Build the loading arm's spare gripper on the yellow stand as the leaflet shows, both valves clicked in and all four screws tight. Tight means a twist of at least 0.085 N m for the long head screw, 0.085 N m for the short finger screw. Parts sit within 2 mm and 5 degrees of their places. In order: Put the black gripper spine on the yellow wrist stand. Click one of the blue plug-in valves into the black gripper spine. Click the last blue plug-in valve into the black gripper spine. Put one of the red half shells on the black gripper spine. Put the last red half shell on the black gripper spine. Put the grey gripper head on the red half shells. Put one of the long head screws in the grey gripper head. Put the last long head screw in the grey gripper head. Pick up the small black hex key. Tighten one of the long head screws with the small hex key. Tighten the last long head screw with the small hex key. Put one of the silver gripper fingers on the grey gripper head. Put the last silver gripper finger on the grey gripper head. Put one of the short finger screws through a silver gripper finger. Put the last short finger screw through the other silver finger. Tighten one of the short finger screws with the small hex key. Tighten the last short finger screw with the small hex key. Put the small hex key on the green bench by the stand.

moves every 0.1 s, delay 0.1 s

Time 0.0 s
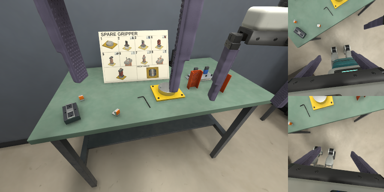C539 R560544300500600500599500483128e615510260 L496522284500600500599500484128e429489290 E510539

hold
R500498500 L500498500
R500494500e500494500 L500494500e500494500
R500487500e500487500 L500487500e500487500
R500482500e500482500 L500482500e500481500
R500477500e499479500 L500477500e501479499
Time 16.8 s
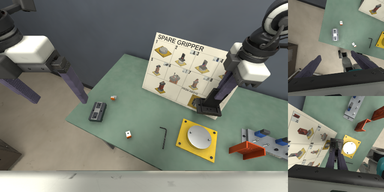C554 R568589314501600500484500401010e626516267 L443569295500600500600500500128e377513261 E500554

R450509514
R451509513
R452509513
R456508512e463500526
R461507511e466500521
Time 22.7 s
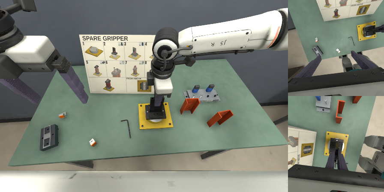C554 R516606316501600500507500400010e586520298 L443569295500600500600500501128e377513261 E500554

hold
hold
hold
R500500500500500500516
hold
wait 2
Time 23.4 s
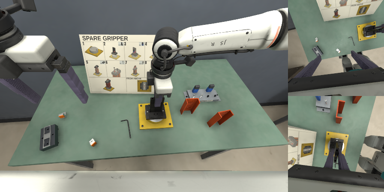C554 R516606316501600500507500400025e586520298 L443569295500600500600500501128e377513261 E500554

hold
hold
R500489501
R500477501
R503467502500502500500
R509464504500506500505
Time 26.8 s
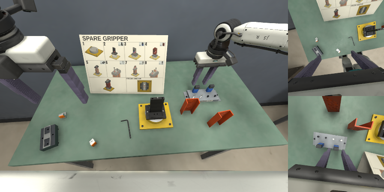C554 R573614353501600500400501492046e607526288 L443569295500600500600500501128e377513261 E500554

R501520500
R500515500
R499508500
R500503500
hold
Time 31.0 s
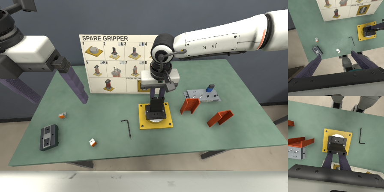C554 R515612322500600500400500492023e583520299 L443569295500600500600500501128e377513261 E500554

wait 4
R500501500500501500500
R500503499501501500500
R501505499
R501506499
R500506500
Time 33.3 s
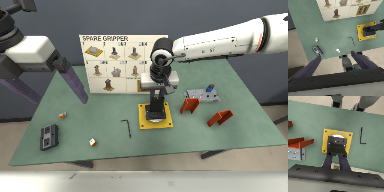C554 R515614322500600501400501493023e583521299 L443569295500600500600500501128e377513261 E500554

R500509499
R500508499
R500508499
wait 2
R500503499500500500516
R501499499
R501498499
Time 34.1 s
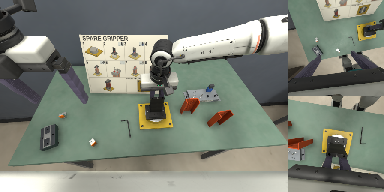C554 R515615322500600501400501493023e582522299 L443569295500600500600500501128e377513261 E500554

hold
R500499500
hold
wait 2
R499490504
R500482509
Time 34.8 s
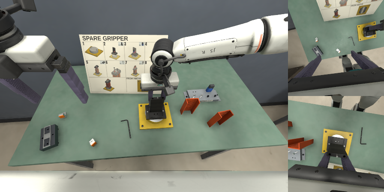C554 R516615321500600501400500493039e583521299 L443569295500600500600500501128e377513261 E500554

R508482518
R519487526499500500505
R533494525
R545500520
R551503516
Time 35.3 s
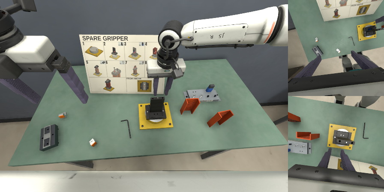C554 R523607331500600500400500493039e588519297 L443569295500600500600500501128e377513261 E500554

R552503515500500500503
R551504514
R550505514500499499504e524501486
R549504515e520500487
R550502517
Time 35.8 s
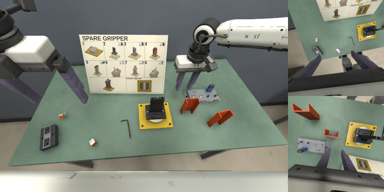C554 R551609339500600500400500492042e604521290 L443569295500600500600500501128e377513261 E500554

R551501518
R551502519
R550502517
R549502515500500500503
R542503513
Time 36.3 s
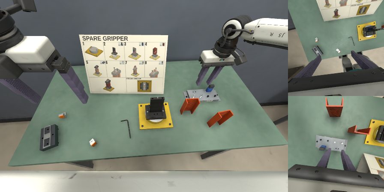C554 R578610349500600500400500492043e612524284 L443569295500600500600500501128e377513261 E500554

R532506511
R518510506
R506512502
R501509500
hold
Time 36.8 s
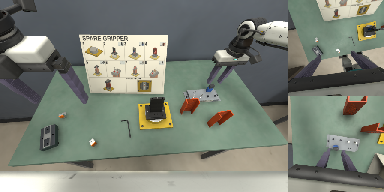C554 R593614354500600499400500492046e613528284 L443569295500600500600500501128e377513261 E500554

hold
hold
hold
R500509500
R500518501
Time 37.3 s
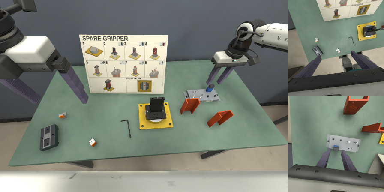C554 R593615354500600500400500492046e613528284 L443569295500600500600500501128e377513261 E500554

R500519502
R500514503
R500508501
hold
hold
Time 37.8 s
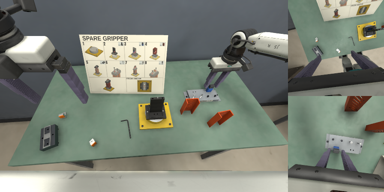C554 R593623355500600500400500492046e611532285 L443569295500600500600500501128e377513261 E500554

R500500500500500500460
R500500500500500500460
R500500500500500500460
hold
R500500500500500500475
hold
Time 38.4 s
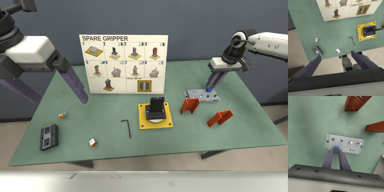C554 R593623354500600500400500492023e611532285 L443569295500600500600500501128e377513261 E500554

R500498500
R501491500
R501483500
R500481500
R499485500e501490498
R499492500
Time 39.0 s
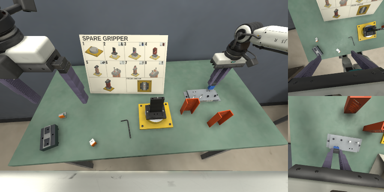C554 R593616355500600500400500492023e613529284 L443569295500600500600500501128e377513261 E500554

hold
hold
hold
R494495491500491500500
R489490482500481500500
R486486474500474500500
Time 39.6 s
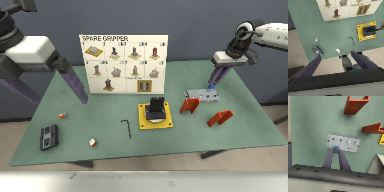C554 R592614353500600500401500487023e613527283 L443569295500600500600500501128e377513261 E500554

R485486469500470500500
R483489467499468500500
R482492467499468500500
R482495466499468500500e511495486
R482496466499468501500e510494486
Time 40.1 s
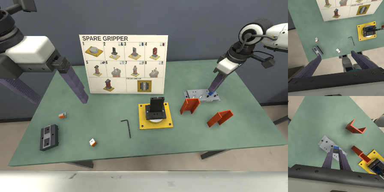C554 R583608337501600501423502436023e622523274 L443569295500600500600500501128e377513261 E500554

R482495466499468501500
R483493466499468500500
R483493467499468500500
R483495467499468500500
R481496471499468500500
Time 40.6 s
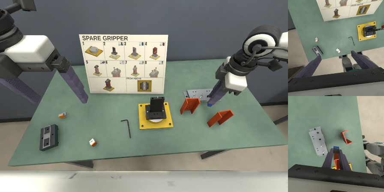C554 R574605318500600501474501403023e627521267 L443569295500600500600500501128e377513261 E500554

R476497476499468500500
R469500486499468500500e489494516
R464502495499469500500
R463503498499469500500
R463504497500468501500
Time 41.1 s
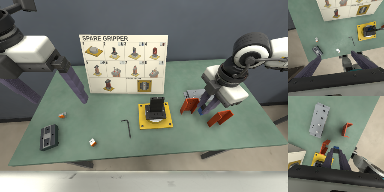C554 R559604308501600501534500406023e623520272 L443569295500600500600500501128e377513261 E500554

R462504496500468501500
R461503497500468501500
R462502496500468500500e471497524
R464501495500468500500e472497521
R465502496500468501500e471499519
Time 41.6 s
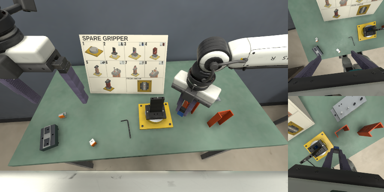C554 R539606305500600500582500443023e609519286 L443569295500600500600500501128e377513261 E500554

R464503497500468501500
R464503498500469501500
R466503500500471500500
R475506509500480500500
R486509517500490501500
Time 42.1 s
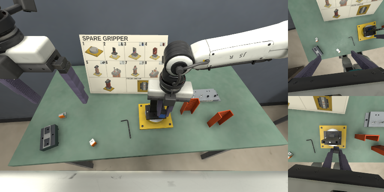C554 R520607304500600500600500498023e592520296 L443569295500600500600500501128e377513261 E500554

R495510516
R499509510
R500506505501500500500
hold
hold
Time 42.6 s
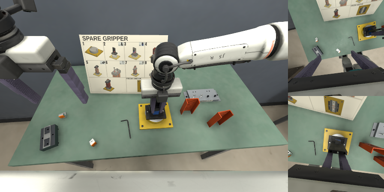C554 R516612310499600500600501508023e587524298 L443569295500600500600500501128e377513261 E500554

hold
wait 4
R501500501
R502502502500500499500
R501504501
R500505500
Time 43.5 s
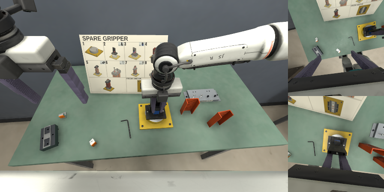C554 R516613311500600500600500508023e587524298 L443569295500600500600500501128e377513261 E500554

R500505499
R501506500
R501507500
R500499500
hold
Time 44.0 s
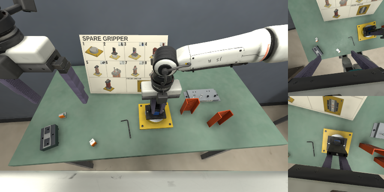C554 R516615311500600500600500507023e587525298 L443569295500600500600500501128e377513261 E500554

hold
hold
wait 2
R500499500
R500501500
R500502500
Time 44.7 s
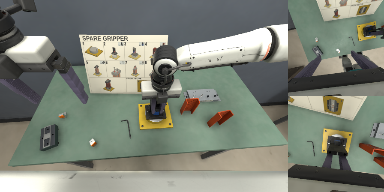C554 R516614310500600500600500508023e587525298 L443569295500600500600500501128e377513261 E500554

R500503500
R501504501
R501506501
R501508501
R501509501
R501508502
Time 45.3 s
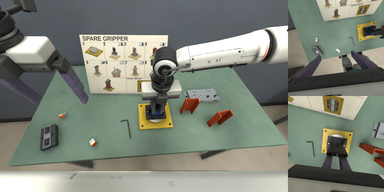C554 R516616311500600500600500508023e587526299 L443569295500600500600500501128e377513261 E500554

hold
hold
R501502501500500500516
R500498500
R500497500
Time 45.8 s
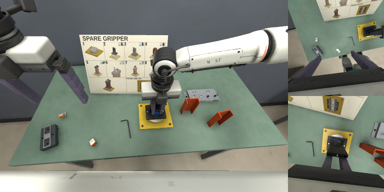C554 R516615311500600499600500508023e587526298 L443569295500600500600500501128e377513261 E500554

hold
hold
hold
hold
hold
R501489497
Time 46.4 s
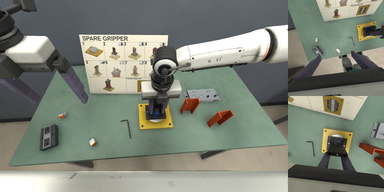C554 R516615311500600500600500508039e587526298 L443569295500600500600500501128e377513261 E500554

R502478492500501500503
R505469487500507500500
R508463484500514500508
R511457491500522500500
R514456501499529500505e515474488
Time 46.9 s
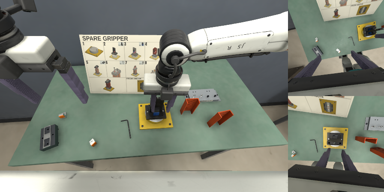C554 R519600305500600500600500493047e591519296 L443569295500600500600500501128e377513261 E500554

R515470506499533500500
R514487506500533499506
R514498507499533499500
R514500508500534500505
R515500508500534500500
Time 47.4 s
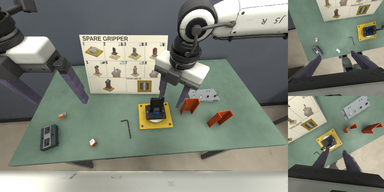C554 R527589308500600500577500436063e598511291 L443569295500600500600500501128e377513261 E500554

R516501507500534500506e510495492
R515503506500534499500
R514504505500534499504
R514505506500533500500
R515507506501533500500
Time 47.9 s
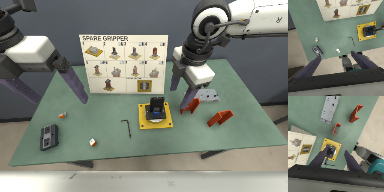C554 R535590312501600499523499403073e604510287 L443569295500600500600500501128e377513261 E500554

R514508506501534500500
R514507505500534500503
R513507506500534499500e505499496
R513507507500534499500e505498496
R514507508500533500500e506499495
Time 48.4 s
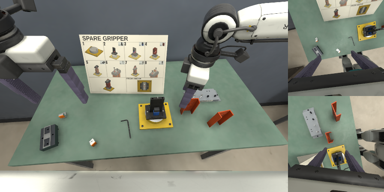C554 R542594315501600500460500408076e608511284 L443569295500600500600500501128e377513261 E500554

R515507508500533500504
R515506507500534500500
R516506506500534499500
R516506506500534499500
R515507506501533500504
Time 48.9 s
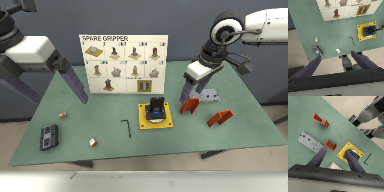C554 R550598319501600499413500451080e612511282 L443569295500600500600500501128e377513261 E500554

R513508506501531500500
R511510506500527500500
R508512504500517500500
R504512501500507499500e501501500
R502507499e499499501
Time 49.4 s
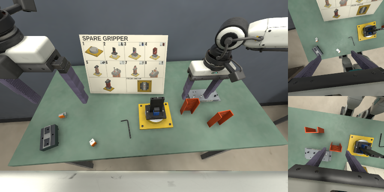C554 R556603322500600499400500495084e615514280 L443569295500600500600500501128e377513261 E500554

R500502500e500499500
hold
hold
hold
R500508500
R501516499
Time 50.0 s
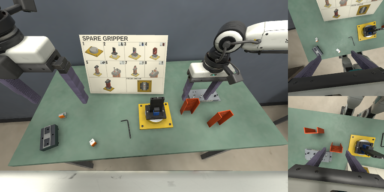C554 R557604322501600499400501495084e614514280 L443569295500600500600500501128e377513261 E500554

R500521499500499501500
R499520499501499501500
R499517499
R498512499
R500506500
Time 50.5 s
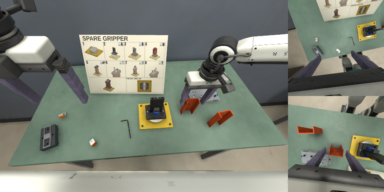C554 R556614321500600500400500494084e614518282 L443569295500600500600500501128e377513261 E500554

R500502500
hold
R500500500500500500460
R500500500500500500460
R500500500500500500460
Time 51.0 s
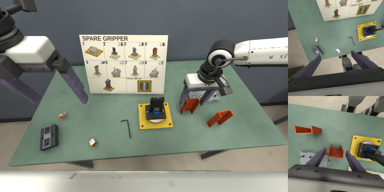C554 R556616321500600500400500494081e614519282 L443569295500600500600500501128e377513261 E500554

R500500500500500500460
R500500500500500500490
R500500500500500500490
R500498500500500500490
R500491500
R501484501
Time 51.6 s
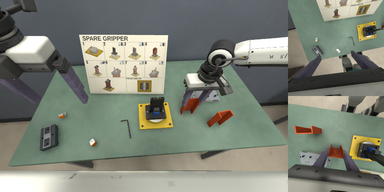C554 R556615321500600500400500494057e614519282 L443569295500600500600500501128e377513261 E500554

R501482500
R501485500
R500491500
hold
hold
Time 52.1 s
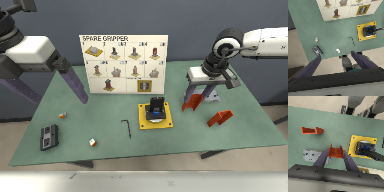C554 R557608322500600500400500494057e615516280 L443569295500600500600500501128e377513261 E500554

hold
R492493502e494494504
R483484504e488489508
R473477505500499500500e481486512
R466473506
R462471507
